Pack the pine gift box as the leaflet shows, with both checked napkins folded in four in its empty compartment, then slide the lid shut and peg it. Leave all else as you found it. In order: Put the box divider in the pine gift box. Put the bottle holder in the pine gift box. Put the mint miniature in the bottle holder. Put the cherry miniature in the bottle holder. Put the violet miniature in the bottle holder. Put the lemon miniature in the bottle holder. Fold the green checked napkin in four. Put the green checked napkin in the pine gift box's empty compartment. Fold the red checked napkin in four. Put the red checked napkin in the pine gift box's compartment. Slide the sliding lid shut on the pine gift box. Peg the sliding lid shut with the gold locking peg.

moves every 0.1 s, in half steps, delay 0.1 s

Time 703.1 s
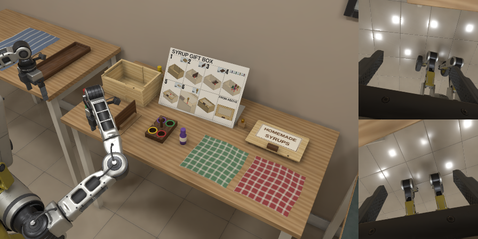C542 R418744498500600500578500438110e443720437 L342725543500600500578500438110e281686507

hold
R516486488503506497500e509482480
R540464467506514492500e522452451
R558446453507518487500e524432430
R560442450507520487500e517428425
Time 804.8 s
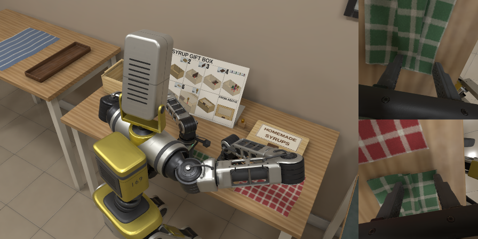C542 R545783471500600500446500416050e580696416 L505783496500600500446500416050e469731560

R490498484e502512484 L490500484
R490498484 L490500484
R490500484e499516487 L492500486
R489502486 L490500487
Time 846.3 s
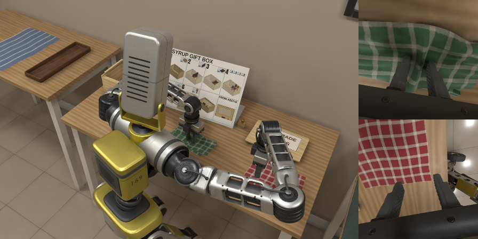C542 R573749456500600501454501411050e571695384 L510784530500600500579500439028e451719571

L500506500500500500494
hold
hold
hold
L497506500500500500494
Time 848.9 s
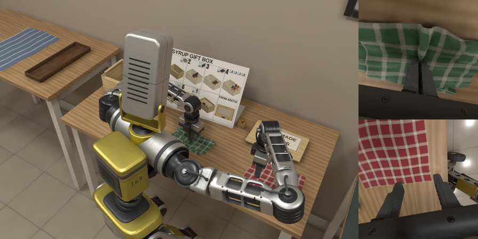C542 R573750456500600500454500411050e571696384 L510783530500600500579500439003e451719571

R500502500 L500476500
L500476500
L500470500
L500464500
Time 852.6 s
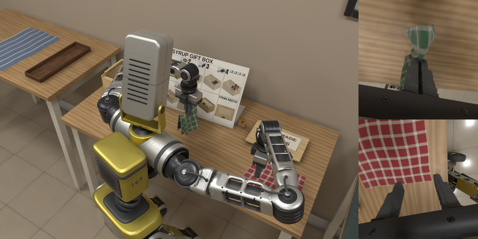C542 R573750456500600500454500411050e571696384 L506743531500600500579500439003e447700572

hold
L496498504501498499500
L478486518501486499500
L458472534499474499500
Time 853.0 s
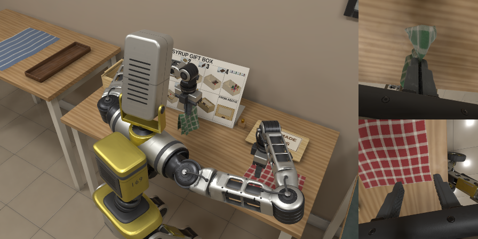C542 R573750456500600501454500411050e571696384 L505743532500600500580500440003e447700572

L448468544499470499500
L447470546499470499500
L447474546499470499500
L445474547500470497500
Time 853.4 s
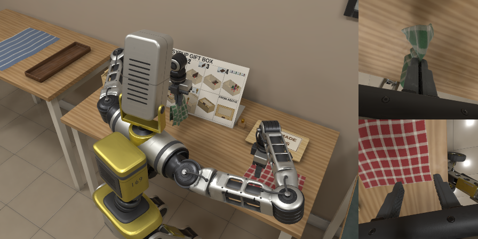C542 R573750456500600501454501411050e571696384 L494736542502600499591498460003e433699574

L444474545500470497500
L444476545499470499500
L445480547499470499500
L445484547499470499500e431502483
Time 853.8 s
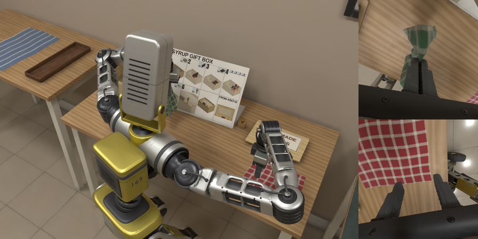C542 R573750456500600501454501411050e571696384 L482731552505600499598495481003e416700572

L444488551501470499500
L444492554501470499500
L444492557500470497500
L445492561502470496500
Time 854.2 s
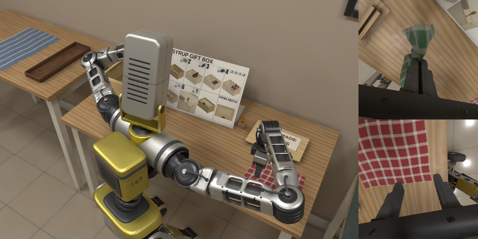C542 R573750456500600501454500411050e571696384 L470729563506600500600494504003e401701568

L446492565502470496500
L448492567503470497500
L449492568503470497500
L450492570502472496500
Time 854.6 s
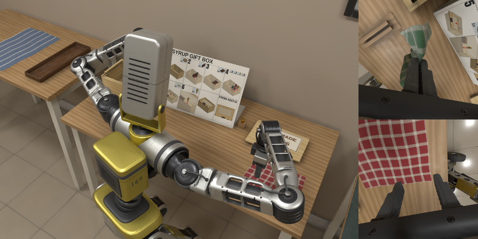C542 R573750456500600501454500411050e571696384 L458727577509600503596490526003e391704563

L452494571502472496500
L453496573503470497500
L456498573503470497500
L457498574503470494500
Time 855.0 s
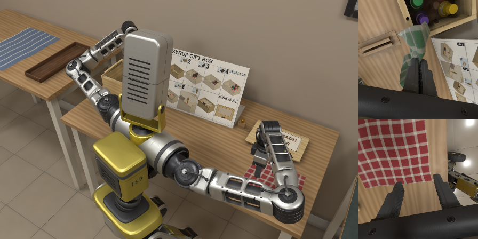C542 R573750456500600501454501411050e571696384 L447726593511599506588487546003e386706559

L457498574504470496500
L459498575503472497500
L463500577503474497500
L466502580503476497500
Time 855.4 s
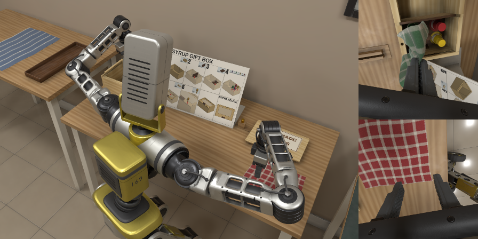C542 R573750456500600501454501411050e571696384 L438725609513599510575484564003e386706559

L470504581504478499500
L473506581504478499500
L477506580504478499500e535486519
L481504576504478499500
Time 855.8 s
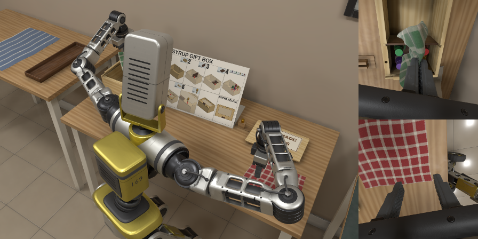C542 R573750456500600501454501411050e571696384 L431726627512598514563482576003e391705563

L489502566504482499500
L492506555503486500500
L493504545503490500500
L494502534503492500500
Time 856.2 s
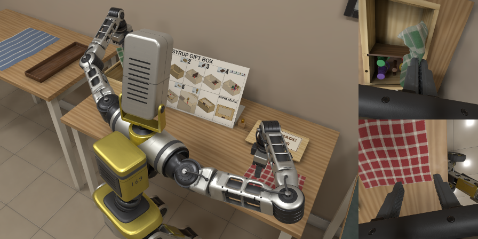C542 R573750456500600501454501411050e571696384 L427728640511598516552481583003e400702567

L498500518503494500500
L500500506
hold
hold
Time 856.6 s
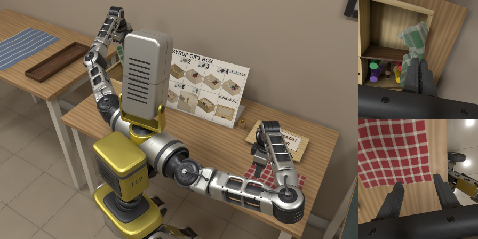C542 R573750456500600501454500411050e571696384 L427728643510598518550479584003e404701569

hold
hold
hold
hold
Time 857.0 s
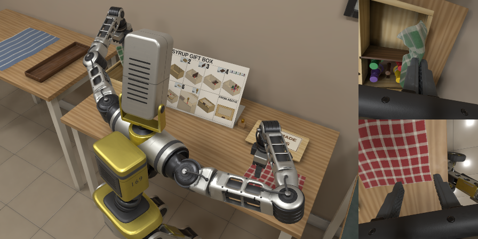C542 R573750456500600500454500411050e571696384 L427728643510598518550479584003e403701569

hold
hold
hold
hold
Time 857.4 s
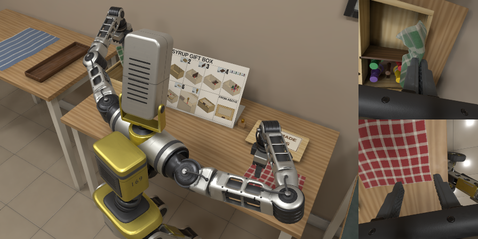C542 R573750456500600500454500411050e571696384 L427728643510598518550479584003e403701569

hold
hold
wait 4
L492500486496500501500
L484500471493500504500
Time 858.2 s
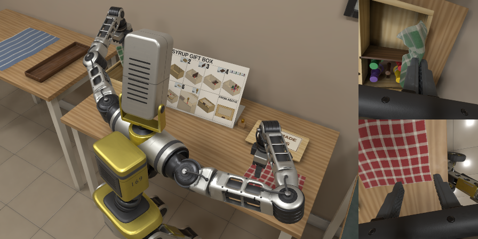C542 R573750456500600500454500411050e571696384 L427728643510598518550479584003e403701569

L481502466493500504500
L482506464490500504500
L481510466489500505500
L479512467490500507500
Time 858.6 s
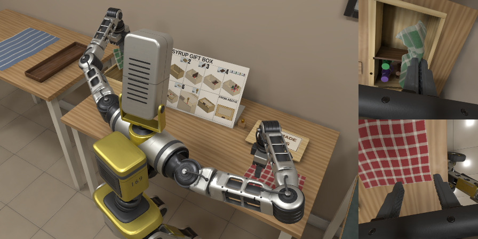C542 R573750456500600501454500411050e571696384 L423728636507599512550486585003e398702567

L482514470490500507500
L485520473489500505500
L488526479490500504500
L489532486493500504500
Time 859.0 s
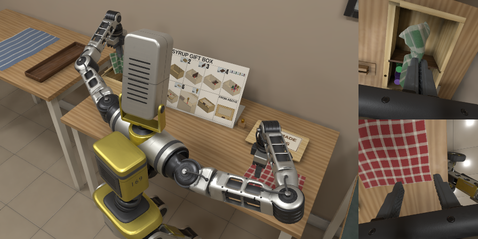C542 R573750456500600501454500411050e571696384 L419732630503600505551495586003e394704565

L492534489494500503500
L496536490496500501500
L497536491
L497536494
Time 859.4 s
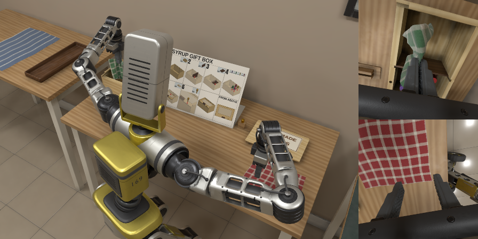C542 R573750456500600501454500411050e571696384 L418739627500600500551500586003e391706563

L500536497
L500534497
L499530499
L500524500
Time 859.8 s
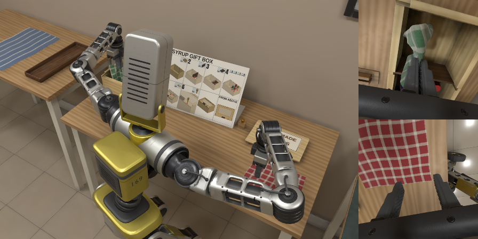C542 R573750456500600500454500411050e571696384 L417747626500600500551500586003e389707561

L500514500
hold
hold
hold
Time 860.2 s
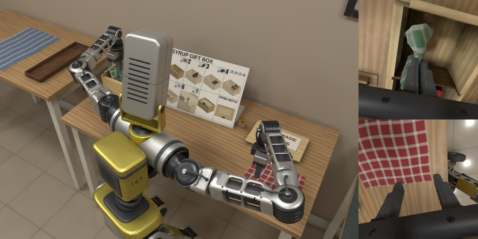C542 R573750456500600501454500411050e571696384 L417750626501600500551500586003e388708561

hold
hold
L495506491
L489514483
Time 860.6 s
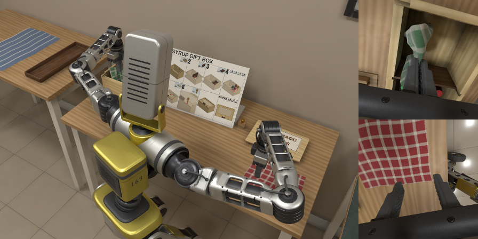C542 R573750456500600501454500411050e571696384 L417750626501600500551500586003e388708561

L486516480
L490516484
L497520494499500501500
L504520504
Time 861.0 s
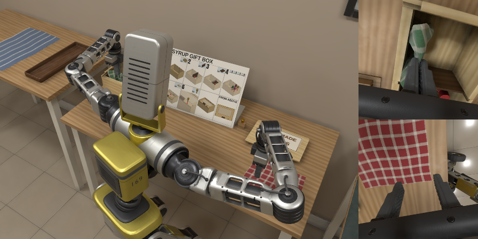C542 R573750456500600501454501411050e571696384 L415753622501600500551499586003e384708558

L507520510
L504518510
L507518513501498499500
L510516516504500499500
